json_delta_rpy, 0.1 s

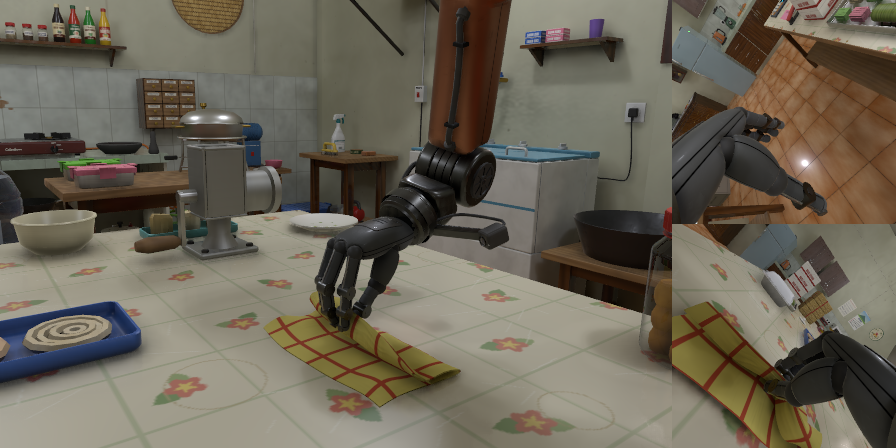R 141 -566 29, 38 3 -93, 92 5 38, 1, tips 13 31 105, 18 45 106, 3 44 105, -11 39 102. L 614 -6 243, 0 0 -100, -100 0 0, 81, tips 13 10 103, 18 -89 104, 3 -89 105, -11 -90 102. Camera 437 -160 232, -56 -80 -21, -82 57 1

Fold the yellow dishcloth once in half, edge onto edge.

{"right": {"grip": 0.00}}
